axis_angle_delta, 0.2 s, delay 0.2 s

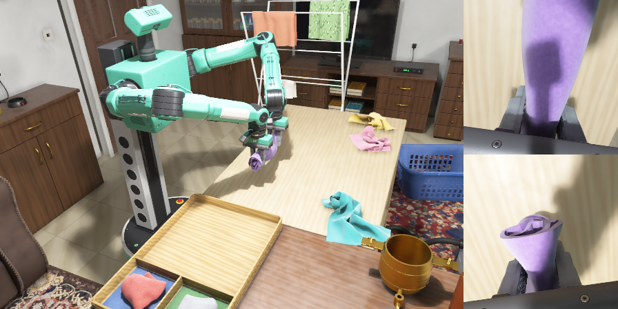R 604 -77 890, 0 0 -100, -100 0 0, 29. L 604 101 887, 0 0 -100, -100 0 0, 31. Base. Camera 1141 -1219 1668, -43 75 -51, 88 46 -7

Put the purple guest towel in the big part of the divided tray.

right position: 0.0 0.1 0.0; rotation: -0.59 -0.33 0.73 0.1; gripper: 2.8
left position: 0.0 0.2 0.0; gripper: 3.1
base: 0.4 -2.2 0.0
